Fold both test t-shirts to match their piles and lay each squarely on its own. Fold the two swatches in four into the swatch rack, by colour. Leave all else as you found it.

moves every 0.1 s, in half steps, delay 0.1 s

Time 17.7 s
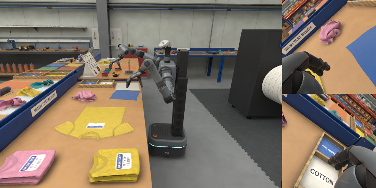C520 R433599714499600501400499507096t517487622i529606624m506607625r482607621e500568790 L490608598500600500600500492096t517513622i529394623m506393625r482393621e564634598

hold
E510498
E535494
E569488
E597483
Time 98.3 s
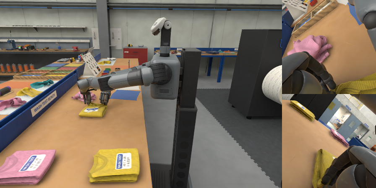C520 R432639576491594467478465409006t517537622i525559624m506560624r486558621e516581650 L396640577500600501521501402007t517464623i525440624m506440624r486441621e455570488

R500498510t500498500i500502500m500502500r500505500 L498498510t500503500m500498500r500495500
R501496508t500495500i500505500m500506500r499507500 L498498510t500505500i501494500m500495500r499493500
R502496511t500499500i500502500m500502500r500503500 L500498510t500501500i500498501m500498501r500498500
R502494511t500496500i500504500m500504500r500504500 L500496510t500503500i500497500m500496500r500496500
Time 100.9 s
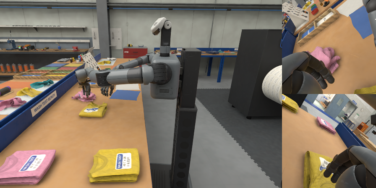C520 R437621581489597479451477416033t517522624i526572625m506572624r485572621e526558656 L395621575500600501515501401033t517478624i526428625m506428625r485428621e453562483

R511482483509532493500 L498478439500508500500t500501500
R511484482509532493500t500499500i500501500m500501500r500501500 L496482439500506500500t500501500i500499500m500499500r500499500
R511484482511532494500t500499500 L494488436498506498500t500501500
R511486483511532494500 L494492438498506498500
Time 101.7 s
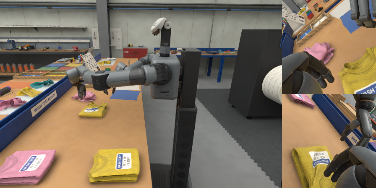C520 R442615573493600496416492446036t517521624i526573625m506573625r485573621e526564656 L393615549499600501506501400036t517479624i526427625m506427625r485427621e454559461

R504494503500520498500e518686416 L500498472
R506498501501518496500e509648406 L500496474498502500500
R508498491503518496500e497624392 L497496465498504500500
R509496481503526494500e488604385 L498500449500506500500
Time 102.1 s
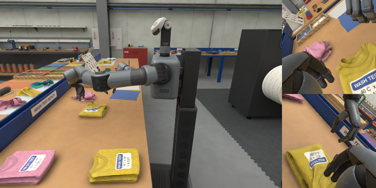C520 R442613572493600497409492459036t517521624i526573625m506573625r485574621e529603640 L393614543500600500504500400036t517479624i526427625m506427625r485427621e455559456

R510494473503532494500e479570402 L496500435
R513492468503534494500e473540429 L499500427500504500500
R511492467503532496500e468524444 L499498427500506500500
R510496465503532496500 L501500427500506498500
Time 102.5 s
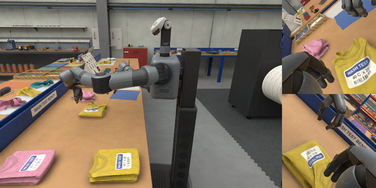C520 R445612568496600499402496481036t517521624i526573625m506573625r485574621e526619620 L393614530500600501501501400036t517479624i526427625m506427625r485427621e457559448

R509500469503530494500 L500500437500504498500
R508500475503524496500 L500500447500504500500
R504500485500514498500 L501498466e506492485
R503500494500506498500 L501498484
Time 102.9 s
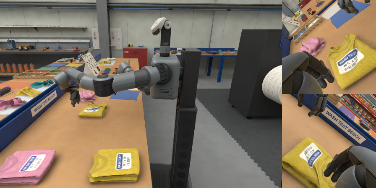C520 R447612561499600501400499503036t517521624i526573625m506573625r485574621e519621612 L393614516500600501497501400036t517479624i526427625m506427625r485427621e461559440

R502500500
hold
hold
R493502491500506502500 L501502506
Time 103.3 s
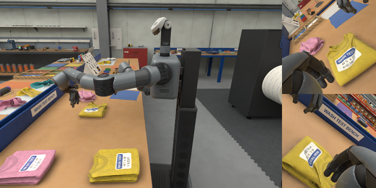C520 R447612561500600501400500506036t517521624i526573625m506573625r485574621e518621611 L393614514500600501497501400036t517479624i526427625m506427625r485427621e462558439

R489502482501512504500i500499500m500499500r500499500 L504504515m500501500
R484504471503520507500 L504506523502502498500
R479506466503526507500t500501500m500499500 L505508529504502499500t500499500i500501500r500501500
R477508464503526509500 L505510531504502501500
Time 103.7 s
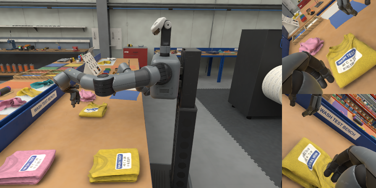C520 R444612556496600503402496517035t517521624i526572625m506573624r485573621e513621606 L394615517501600502496502400035t517479624i526427625m506428625r485427621e461560442

R477510464505528509500i500499500 L505512529504502501500m500501500
R479512466505528509500 L506512527
R479514466503528509500r500499500e489510444 L504512525504500501500i500501500r500501500
R480516471503528507500m500499500e503516430 L504512523504502501500
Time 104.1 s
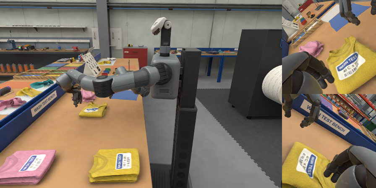C520 R439614550492599506407490535034t517521624i526572625m506572624r485573621e508621600 L395617523501600504495504400034t517478624i526428625m506428625r485427621e460561444

R482518471503528507500m500501500r500499500e507512432 L505514521504502501500t500499500
R482518471503526509500t500504500i500497500m500499500e506506440 L503514519
R484520473503526509500t500501500i500499500m500500501r500499500e507502444 L503516519504502501500i500501500r500501500
R483520477505528509500t500504500i500497500m500498500e505500446 L503518519504502499500m500501500
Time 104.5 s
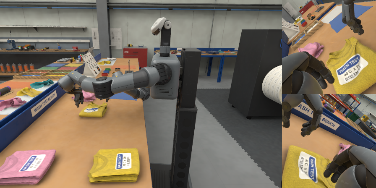C520 R435618543488599511417484553033t517522624i526571625m506572624r485572621e509623585 L395620528500600506494506400033t517478624i526429625m506428625r485428621e459564446

R483520477505528509500t500499500i500501500m500499500e504498448 L504520515504500499500
R489516482501520504500t500499500e503496458 L504524513504500501500
R495508491500510502500 L504522511
L503512507502500500500
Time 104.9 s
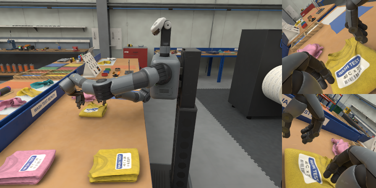C520 R432622539486598516429479568031t517523624i526570625m506571625r485571621e509622574 L396625531501600510493510401032t517478624i526429625m506429625r485429621e459566448

hold
R500500500
hold
hold
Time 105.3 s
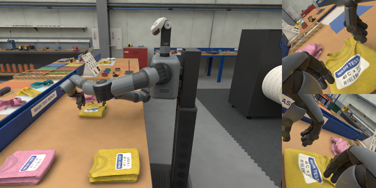C520 R432622539485598516431479569031t517523624i526571625m506571625r485571621e509622574 L396626532501599511493511401032t517478624i526429625m506429625r485429621e459568448

L500500500
hold
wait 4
R497508495500502500500 L500504502
R492516489r500501500e490496498 L501508506502500500500
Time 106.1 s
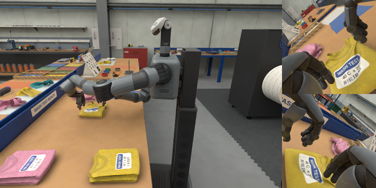C520 R432622538485598516430479569031t517523624i526571625m506571625r485571621e509622574 L396626532501599511493511401032t517478624i526429625m506429625r485429621e459568448

R487526482500504500500e481492503 L501514508
R483532479500506500500t500499500i500501500m500501500e477490504 L501520508502500498500
R485536481500506500500e479490505 L501524506504500499500
R490536488500504500500e483492507 L501526504
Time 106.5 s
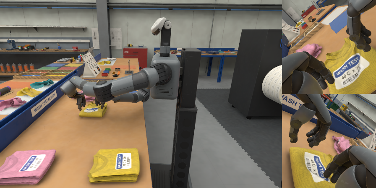C520 R429628535486598516433479571032t517523624i526571625m506571625r485572621e506621574 L396629534501599512493512401032t517478624i526430625m506429625r485429621e459569449

R495536493500504500500e488494514 L502526502
R498536498e489496518 L502530502502500500500
R500536500e491498521 L500534500
R500536502e497500516 L500534500
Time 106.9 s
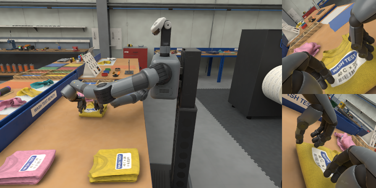C520 R428636533486598517435478573033t517522624i526572625m506572625r485572621e503619576 L397635534501599514493514401032t517478624i526430625m506429625r485429621e459573450

R500530500 L500532500
R500524500 L500528500
R500520500 L500522500
R502518500 L500516500
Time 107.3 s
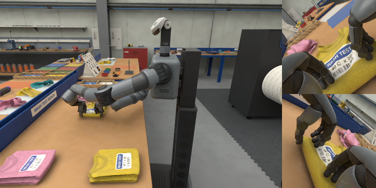C520 R427642533487598517435478573033t517522624i526572625m506572625r485572621e503620578 L397642534501599514493514401031t517478624i526430625m506429625r485429621e459576452

R500514500 L500512500
R500508500 L500508500
hold
hold
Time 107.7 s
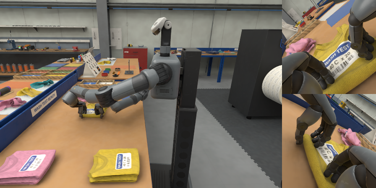C520 R428644533486598517435478573033t517523623i526572625m506572625r485572621e504620578 L397644534501599514493514401031t517478624i526430625m506430625r485429621e460577453

Ri500499500m500499500
Rt500501501i500497500m500497500r500498500 Lt500497500i500502500m500502500r500502500
Rt501506499i500496499m500498499r501494500 Lt500496499i500503499m500501500r501506500
Rt501513497i499492498m500496498r501494500 Lt501489498i500506499m500503500r501506500
R497508504t502515496i499491498m500495499r500495500 L498504500t500499500i500501500m500501500r500499500
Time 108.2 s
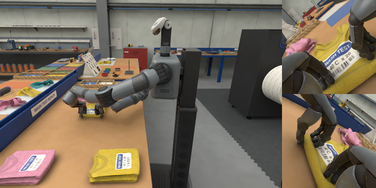C520 R428645533486598516435479573027t517526623i526569624m506570624r486568621e504620578 L397645534501599515493515401027t517474623i525432624m506431624r486433621e460578453

Rt501509498i500494499m500497500r500497500 Lt500498500i500502500r500502500
Rt500501500i500497500r500497500 Lt500496499i500504499m500502499r500503500
Rt500500501i500497500m500498500r500497500 Lt500493498i500505499
Rr500497500 Lt501488497i499507498m500504499
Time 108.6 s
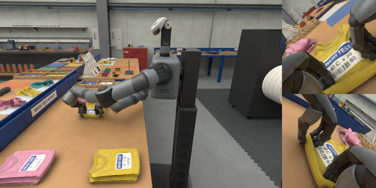C520 R427645533486598517435478573014t518535621i525565624m506567624r486565621e504620578 L397645535501599515493515401019t517469622i525434624m506433624r486436621e460578453

Rt500504500i500495499m500497500r500497500 Lt501487496i499508498m500505499r500502500
R500502500t501510497i499492498m500495499r500497500 L500504500t502481492i499513496m500507498
Rt501513496i499490498m500494499 L498504498t502481492i499513496m500507498r500502500
Rt501516494i499488496m500493498r500497500 L498504498t502482492i499514495m500507498r500502500
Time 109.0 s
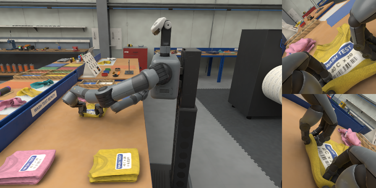C520 R427645533486598517435478573007t518539621i525562624m506564624r486562621e504620578 L397645535501599515493515401005t518459619i525439623m506436623r486438621e460578453

R500502500t501512496i499490497r500496500 L498504500t502482492m500507498e495494503
Rt502513495i499488496m500493498 Lt502481492i499515495m500508498r500502500
R498504502t502515494i499487496m500493498r500496499 L498504500t503480491i499516495m500508498r500502500
Rt502514494 Lt503479491m500509498r500502500
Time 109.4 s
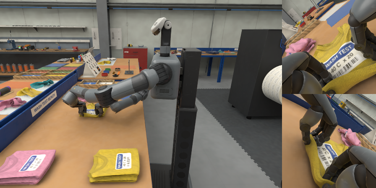C520 R427645533486598517435478572003t518542621i525560624m506562624r486560622e504620578 L397645535501599515493515401004t518459620i525439623m506437623r486440621e459577454

Rt503520490i499484494m500491497r500496499 Lt503479490i499517494m500509497r500502500
Rt503521490i499483494m500491497 Lt503478490m500509497r500502500
R498504500t503522489i499483493 L498506500t503477489i499518493m500510496r500502500
Rt503523489i499482493m500490496r500497499 L498506502r500502500
Rr500496499
hold
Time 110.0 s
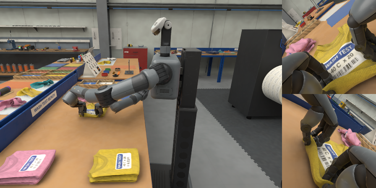C520 R427645534486598517435478572001t518542621i525560624m506560624r486558621e503620578 L397645535501599515493515401003t518459621i525440624m506439624r487443621e459577454

Rt503524488i498481492m500490496
hold
hold
Lr500501500
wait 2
R502496502502502502500 L500496500
R504484503505502505500 L500484502
R506470503509500508500m500490496 L499468504t503476489
R508458503511500510500r500498500 L501454508i498519493m500509497
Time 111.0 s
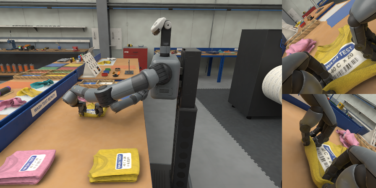C520 R427643534484597519436475573001t518542621i525560624m506560624r487556621e503620579 L397643535501599514493514401003t518459621i525439624m506439624r487444621e459576453

R507452507511500510500e501500494 L502450511r500501500
R505454509511500510500e512506488 L504452513t503476488m500510496
R504456513509498508500e516506490 L502454514t503475488i498520492m500510496r500502500
R503456519509498508500e512506498 L501456520500498500500
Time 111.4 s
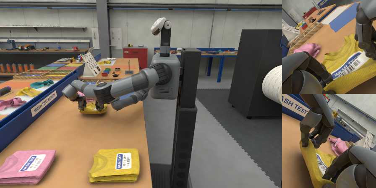C520 R428633536477594526438465570001t518542621i525560624m506560625r487555621e504620578 L397633537501599514493514401003t518459621i525440625m506440624r487445621e458572451

R502458523509498508500e508504503 L500456526m500510496
R502458525507498505500e505504507 L502458529500498500500t503474487
R502458525507498505500e503502509 L500458528
R500458524507500507500e500500512 L500460528500498500500m500510496
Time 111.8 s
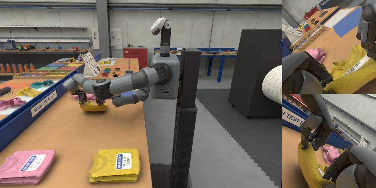C520 R428624540472591531438458567001t518542621i525560624m506560625r487555621e506621578 L397624542501599514495514401003t518459621i525440625m506440624r487446621e457567453

R500458524507500507500e498500512 L500458524
R502458523507498507500e496500512 L501458518500498500500i498520492
R503458519507494505500 L500456510500494500500
R504456515507492505500m500489495 L502454502500492500500r500501500
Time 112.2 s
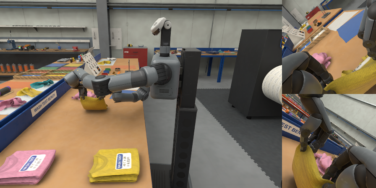C520 R428615546467588535440452564001t518543621i525560624m506560625r487555621e505621581 L397615548501599514496514401003t518460622i525440625m506440625r487446621e455563455

R504454513505488505500 L503452496500488500500m500511496e503470482
R506452513503484505500 L505452493500484500500t503473487i498521492e506466475
R508450511503484505500 L509448493502484500500e509466471
R508450511503484505500 L511448492502484500500i498521491m500511495r500501500
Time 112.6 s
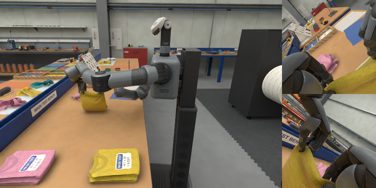C520 R429603549460585535435447555001t518543621i525560625m506560625r487554621e504620587 L398603547499599514507514401003t518460622i525440625m506441625r487447621e457555450

R509452509503484505500 L512450490500484500500t504471486i498521491r500502500
R511454508505484505500 L512452490500484500500
R511456506503484505500 L512456488500484500500
R511460506503482505500 L510460485500482500500
